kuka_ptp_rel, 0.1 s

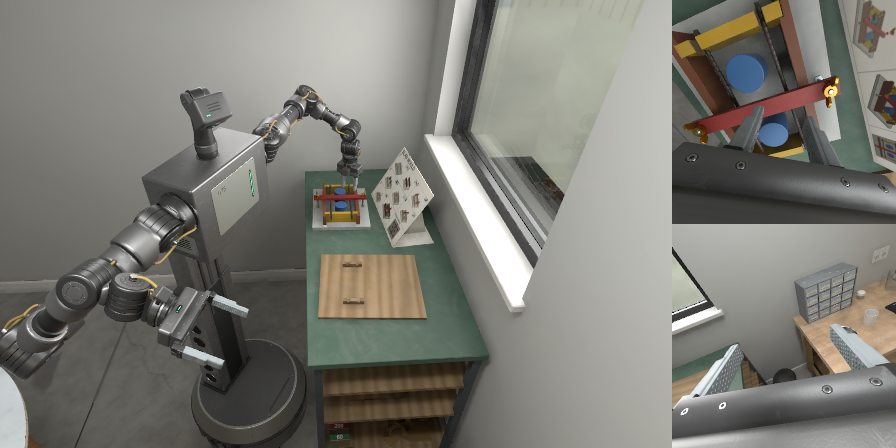R joints -28 79 75 133 -65 -5 -65, 460 -473 557, 93 21 -31, 21 -98 -1, 110. L joints 64 101 -96 94 -58 3 -12, 220 697 141, 0 -1 -100, 100 -10 0, 50. Torso joints 927. Base. Camera 853 -840 1229, -32 71 -62, 91 42 0

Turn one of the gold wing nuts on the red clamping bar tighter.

R: PTP_REL {A1 0.03, A2 0.01, A3 0.07, A4 0.10, A5 -0.08, A6 0.00, A7 0.12}
L: PTP_REL {A1 -0.25, A2 -2.40, A3 0.98, A4 -3.76, A5 -0.49, A6 0.30, A7 -2.69}
